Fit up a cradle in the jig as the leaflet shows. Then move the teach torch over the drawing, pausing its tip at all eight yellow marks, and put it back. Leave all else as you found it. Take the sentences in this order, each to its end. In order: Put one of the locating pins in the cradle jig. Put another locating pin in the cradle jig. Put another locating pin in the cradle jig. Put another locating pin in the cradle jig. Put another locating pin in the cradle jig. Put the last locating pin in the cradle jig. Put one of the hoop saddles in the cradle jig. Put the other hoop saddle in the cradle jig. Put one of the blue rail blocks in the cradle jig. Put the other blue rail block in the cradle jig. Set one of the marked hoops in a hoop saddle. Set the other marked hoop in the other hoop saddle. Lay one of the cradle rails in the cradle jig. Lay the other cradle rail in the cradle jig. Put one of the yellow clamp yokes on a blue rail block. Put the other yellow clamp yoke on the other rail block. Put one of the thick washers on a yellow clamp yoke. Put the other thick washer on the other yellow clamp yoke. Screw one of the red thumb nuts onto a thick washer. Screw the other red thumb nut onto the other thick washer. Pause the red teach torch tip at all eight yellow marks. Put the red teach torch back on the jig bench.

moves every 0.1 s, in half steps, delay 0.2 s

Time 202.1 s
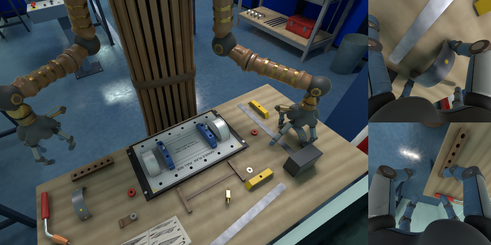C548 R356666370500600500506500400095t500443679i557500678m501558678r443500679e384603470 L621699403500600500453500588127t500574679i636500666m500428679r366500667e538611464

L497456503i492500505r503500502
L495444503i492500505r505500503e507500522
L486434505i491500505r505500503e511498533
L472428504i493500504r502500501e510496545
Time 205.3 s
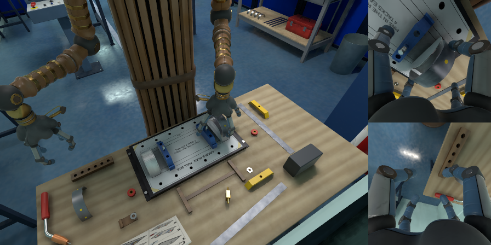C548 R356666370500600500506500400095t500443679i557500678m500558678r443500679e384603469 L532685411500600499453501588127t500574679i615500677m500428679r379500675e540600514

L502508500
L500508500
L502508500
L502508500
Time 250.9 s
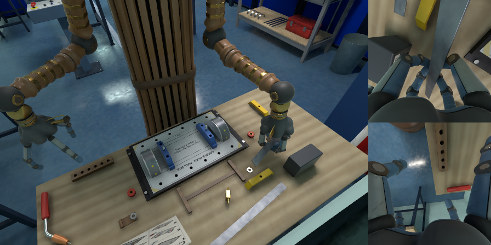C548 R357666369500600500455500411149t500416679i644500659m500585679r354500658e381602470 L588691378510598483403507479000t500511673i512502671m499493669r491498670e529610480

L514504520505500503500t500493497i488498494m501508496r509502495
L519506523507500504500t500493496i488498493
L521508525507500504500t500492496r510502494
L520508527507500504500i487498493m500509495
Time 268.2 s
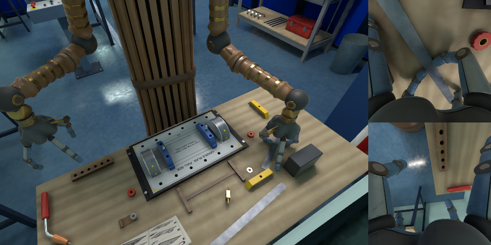C548 R357667369500600500455500411149t500416679i644500659m500585679r354500658e381602470 L598704392500600500404500526028t500524662i641500662m500476662r361500664e533611469

Lr506500505
hold
Lt500485489r507500505
hold
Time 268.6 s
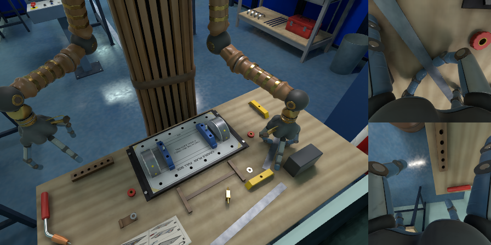C548 R357667369500600500455500411149t500416679i644500659m500585679r354500658e381602470 L598704392500600501404500527028t500524663i640500663m501477662r364500666e533611469

hold
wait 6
L501500502
L499498504
L499498504i492500506m499521484
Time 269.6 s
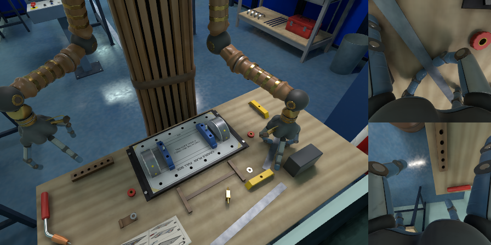C548 R357667369500600500455500411149t500416679i644500659m500585679r354500658e381602470 L598704392500600501404500527027t500523663i638500664m500477662r364500666e533611469

L500498502t500485489i492500506m500522484
L500496502
L500496502
L500496502
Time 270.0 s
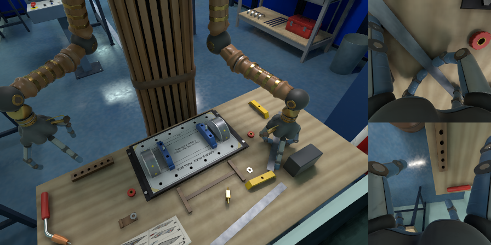C548 R357666369500600500455500411149t500416679i644500659m500585679r354500658e381602470 L598703392500600500404500526025t500523663i635499667m500478663r366501668e533611470

L501496502
L501496502
L501494502
L500494502
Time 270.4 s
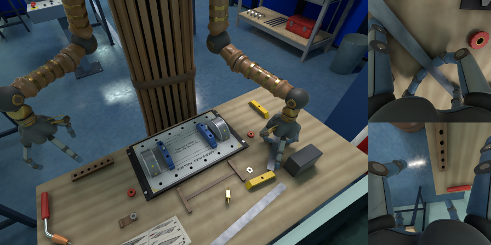C548 R357666369500600500455500411149t500416679i644500659m500585679r354500658e381602470 L598702392500600500404500526025t500523663i632499669m500478663r368501669e533611470

L500492500
L500492500
L502490500
L501490502i498501501m500522483r502499501
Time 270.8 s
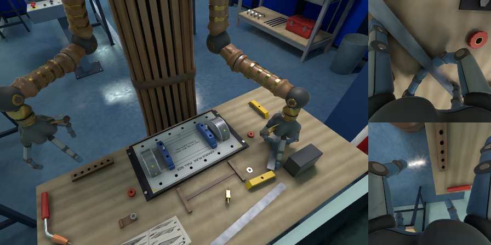C548 R357666369500600500455500411149t500416679i644500659m500585679r354500658e381602470 L598701392500600500404500526025t500523663i631499670m500478663r370501670e533611470

L500488502
L500490502r503499501
Lt500484488i496501502r504500502
Li495501503r505500503
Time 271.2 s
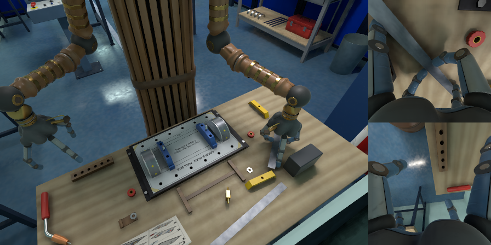C548 R357666369500600500455500411149t500416679i644500659m500585679r354500658e381602470 L598700392500600500403500526025t500523663i630499670m500478663r372500671e533611471

Li494501503r507500503
L500496502i494502503m501521483r505500503
L500486502i494502503r505499502
L500472502t500484487i494502503r505499502
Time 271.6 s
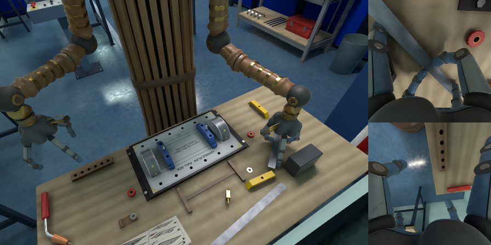C548 R357666369500600500455500411149t500416679i644500659m500585679r354500658e381602470 L598699392500600500403500526025t500523664i626498672m500478663r377501674e533611471

L500458500500502500500i494501503
L498448500i494501503r503500501
L487438495500504500500
L472434487500508500500
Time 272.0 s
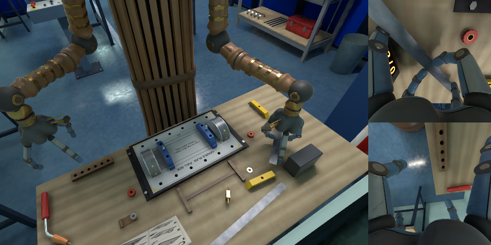C548 R357666369500600500455500411149t500416679i644500659m500585679r354500658e381602470 L598693391500600500404500527025t500523664i621498675m500478663r383500676e532611472

L452440477502510500500
L434450466502510500500
L425464460500512500500
L423478460500512500500
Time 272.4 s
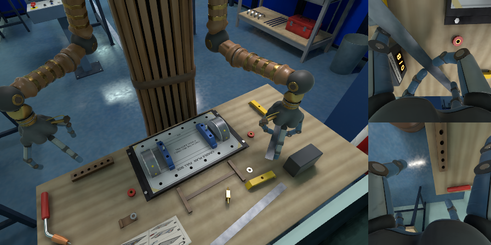C548 R357666369500600500455500411149t500416679i644500659m500585679r354500658e381602470 L588678386500600500406500534025t500523664i619498676m500478663r384500677e531611474

L421490461502512500500
L417494460501514502500
L417496458500514502500
L418496456501514502500
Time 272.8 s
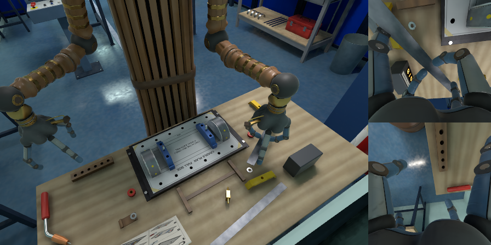C548 R357666369500600500455500411149t500416679i644500659m500585679r354500658e381602470 L570675377500600500410500543025t500523664i619498676m500478663r384500677e531611473

L418496456510514509500
L418496454520514513500
L421498453523514516500
L423498453523514516500i496502501m499521484
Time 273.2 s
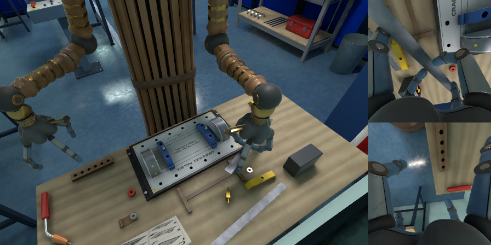C548 R357666369500600500455500411149t500416679i644500659m500585679r354500658e381602470 L551675367496600508415492552025t500523664i619498676m500478663r384500677e531611463

L420496455523514518500
L418496456523514518500
L417496458523514518500
L415496460520514519500
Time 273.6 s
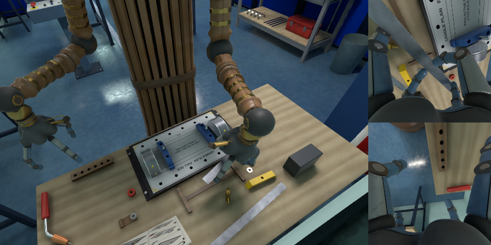C548 R357667369500600500455500411149t500416679i644500659m500585679r354500658e381602470 L535676358487596524422475557025t500523664i617498676m501478663r384500677e531610447

L413498467518512519500
L412498480519510517500
L424496499515508516500e498482454
L441496515511506513500e515492479
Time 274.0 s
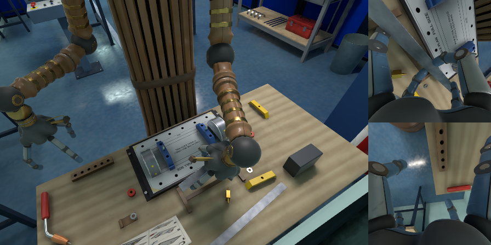C548 R357667369500600500455500411149t500416679i644500659m500585679r354500658e381602471 L512676350477587543434454559025t500523664i617498676m501478663r384500677e528603424

L451498526509506512500e521496490
L461498536507504512500e526498502
L471498545508504510500e532502512
L474498551510504511500e531506517
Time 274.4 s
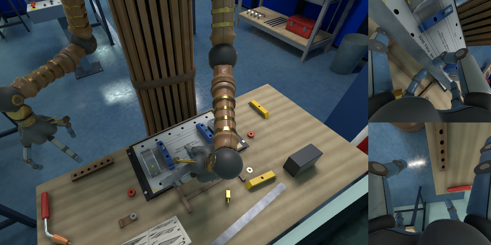C548 R357666369500600500455500411149t500416679i644500659m500585679r354500658e381602471 L501675354473582550441445559025t500523664i617498676m501478663r384500677e531602421

L473500555510504511500e526508522
L472502557508504510500e521508525
L482514543506502508500e510504517
L490526526505500505500e501500502
